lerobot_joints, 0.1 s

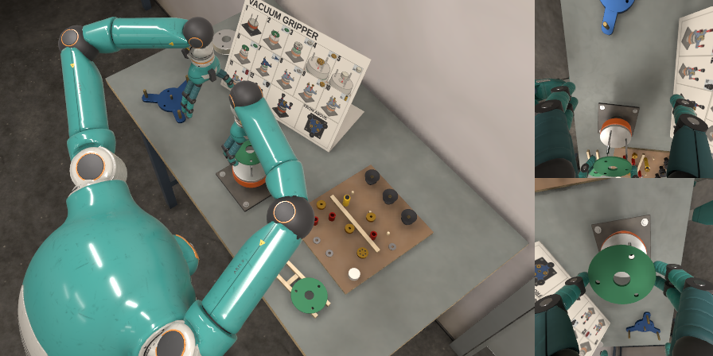R joints 134 16 -78 70 -71 89 83, 434 175 158, 3 6 -100, -100 0 -3, 87, tips 0 -56 145, 12 47 147, -12 48 147. L joints 124 103 -84 112 -69 97 47, 419 375 172, 0 0 -100, 98 17 0, 126, tips 0 75 145, 12 -74 147, -12 -74 147. Torso joints 411. Base. Camera 104 -501 1284, 25 44 -86, 87 -50 0
{"right_j1.pos": 134.5, "right_j2.pos": 16.0, "right_j3.pos": -77.7, "right_j4.pos": 69.8, "right_j5.pos": -71.4, "right_j6.pos": 88.6, "right_j7.pos": 83.4, "right_grip.pos": 69, "right_thumb_x.pos": 0.0, "right_thumb_y.pos": -56.1, "right_thumb_z.pos": 145.1, "right_index_x.pos": 11.5, "right_index_y.pos": 47.2, "right_index_z.pos": 146.9, "right_middle_x.pos": -11.5, "right_middle_y.pos": 48.0, "right_middle_z.pos": 146.5, "left_j1.pos": 124.2, "left_j2.pos": 102.7, "left_j3.pos": -84.4, "left_j4.pos": 111.8, "left_j5.pos": -69.1, "left_j6.pos": 96.6, "left_j7.pos": 46.6, "left_grip.pos": 100, "left_thumb_x.pos": 0.0, "left_thumb_y.pos": 75.1, "left_thumb_z.pos": 145.5, "left_index_x.pos": 11.5, "left_index_y.pos": -74.1, "left_index_z.pos": 146.5, "left_middle_x.pos": -11.5, "left_middle_y.pos": -74.1, "left_middle_z.pos": 146.5, "t1.pos": 411.5, "forward.pos": 0.0, "left.pos": 0.0, "turn_left.pos": 0.0}

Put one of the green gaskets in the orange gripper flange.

{"right_j1.pos": 134.8, "right_j2.pos": 14.2, "right_j3.pos": -78.5, "right_j4.pos": 67.4, "right_j5.pos": -71.2, "right_j6.pos": 90.1, "right_j7.pos": 82.8, "right_grip.pos": 66, "right_thumb_x.pos": 0.0, "right_thumb_y.pos": -53.5, "right_thumb_z.pos": 145.3, "right_index_x.pos": 11.5, "right_index_y.pos": 47.2, "right_index_z.pos": 146.9, "right_middle_x.pos": -11.5, "right_middle_y.pos": 45.3, "right_middle_z.pos": 146.6, "left_j1.pos": 124.2, "left_j2.pos": 102.8, "left_j3.pos": -84.4, "left_j4.pos": 111.8, "left_j5.pos": -69.1, "left_j6.pos": 96.6, "left_j7.pos": 46.6, "left_grip.pos": 100, "left_thumb_x.pos": 0.0, "left_thumb_y.pos": 75.2, "left_thumb_z.pos": 145.4, "left_index_x.pos": 11.5, "left_index_y.pos": -74.1, "left_index_z.pos": 146.5, "left_middle_x.pos": -11.5, "left_middle_y.pos": -74.1, "left_middle_z.pos": 146.5, "t1.pos": 411.5, "forward.pos": 0.0, "left.pos": 0.0, "turn_left.pos": 0.0}
